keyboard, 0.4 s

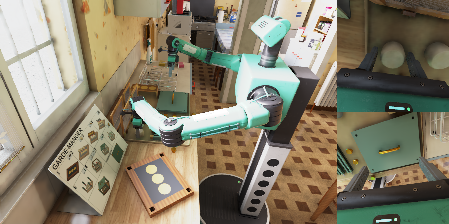R 47 587 1373, 0 100 0, 17 0 99, 110. L -142 809 966, 1 100 0, 8 0 100, 63. Base. Camera 837, 2 56 83, 100 -4 0

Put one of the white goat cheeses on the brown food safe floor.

L> d1 x10
